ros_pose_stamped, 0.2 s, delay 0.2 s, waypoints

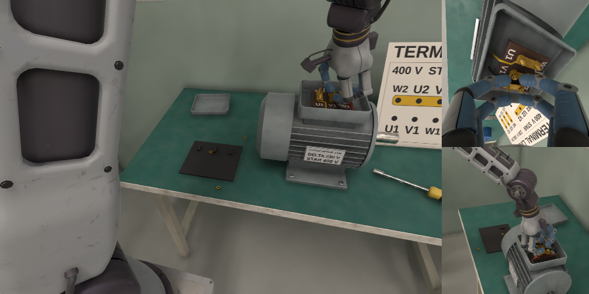R 813 -344 235, 30 -17 -94, 87 45 19, 11, tips 18 -14 130, 18 14 130, -18 13 130, -18 -13 130. Base. Camera 275 -215 535, 70 23 -68, 25 -96 -7
pose: {position: {x: 0.8132, y: -0.3441, z: 0.2348}, orientation: {x: 0.525, y: 0.833, z: 0.007, w: 0.174}}
gripper: {position: 0.0114}
thumb: {thumb_x: 0.0184, thumb_y: -0.0135, thumb_z: 0.1304}
index: {index_x: 0.0184, index_y: 0.0139, index_z: 0.1304}
middle: {middle_x: -0.0184, middle_y: 0.0131, middle_z: 0.1301}
ring: {ring_x: -0.0184, ring_y: -0.0134, ring_z: 0.1301}
base: {forward: 0.0000, left: 0.0000, turn_left: 0.000}

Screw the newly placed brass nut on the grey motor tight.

pose: {position: {x: 0.8219, y: -0.3373, z: 0.2327}, orientation: {x: 0.272, y: 0.950, z: 0.000, w: 0.151}}
gripper: {position: 0.0120}
thumb: {thumb_x: 0.0184, thumb_y: -0.0135, thumb_z: 0.1305}
index: {index_x: 0.0184, index_y: 0.0136, index_z: 0.1303}
middle: {middle_x: -0.0184, middle_y: 0.0129, middle_z: 0.1300}
ring: {ring_x: -0.0184, ring_y: -0.0135, ring_z: 0.1300}
base: {forward: 0.0001, left: 0.0000, turn_left: 0.000}
